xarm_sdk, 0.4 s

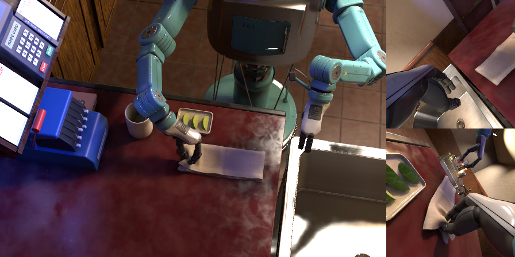R 707 -150 25, 35 10 -93, 12 98 15, 4, tips 14 34 126, 21 56 126, 4 52 127. L 641 170 111, 8 0 -100, -100 4 -8, 24, tips 15 -27 125, 21 -66 126, 4 -66 125. Camera 1523 4 1612, -50 -9 -86, -17 99 0
right.set_servo_cartesian([706.9, -150.1, 24.8, 170.6, 19.1, 169.8])
right.set_gripper_position(39)
right.move_thumb(14.3, 34.1, 125.6)
right.move_index(20.9, 55.5, 126.3)
right.move_middle(3.9, 51.5, 127.0)
left.set_servo_cartesian([641.1, 170.0, 110.8, -175.2, 0.1, -92.3])
left.set_gripper_position(210)
left.move_thumb(15.0, -27.3, 124.5)
left.move_index(20.9, -66.1, 125.6)
left.move_middle(4.1, -66.0, 125.5)

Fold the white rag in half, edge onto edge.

right.set_servo_cartesian([705.9, -145.7, 45.6, 170.6, 19.8, 169.8])
right.set_gripper_position(0)
right.move_thumb(19.5, 74.2, 106.2)
right.move_index(18.1, 26.9, 112.9)
right.move_middle(5.0, 36.7, 118.4)
left.set_servo_cartesian([640.7, 170.1, 111.2, -175.1, 0.0, -92.3])
left.set_gripper_position(213)
left.move_thumb(15.1, -27.0, 124.6)
left.move_index(20.9, -66.5, 125.9)
left.move_middle(4.1, -66.5, 125.8)
